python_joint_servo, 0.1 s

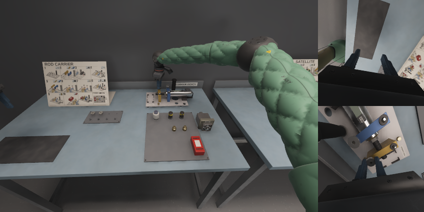R joints 102 15 -114 68 -71 76 156, 952 0 90, 0 0 -100, -95 30 0, 23. L joints 76 96 -64 118 97 -100 -65, 527 638 215, 0 0 -100, 100 6 0, 62. Torso joints 624. Base. Head 0 38. Camera 148 6 540, 79 0 -62, 0 -100 0
right.servo_j([1.783, 0.254, -1.985, 1.186, -1.241, 1.318, 2.723])
right.gripper.move(0.023)
left.servo_j([1.334, 1.682, -1.126, 2.051, 1.689, -1.737, -1.128])
left.gripper.move(0.062)
torso.move(0.624)
base.move(0.000, 0.000, 0.000)
head.move(-0.003, 0.658)

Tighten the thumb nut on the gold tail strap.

right.servo_j([1.797, 0.246, -2.014, 1.183, -1.215, 1.304, 2.762])
right.gripper.move(0.033)
left.servo_j([1.334, 1.682, -1.125, 2.051, 1.689, -1.738, -1.128])
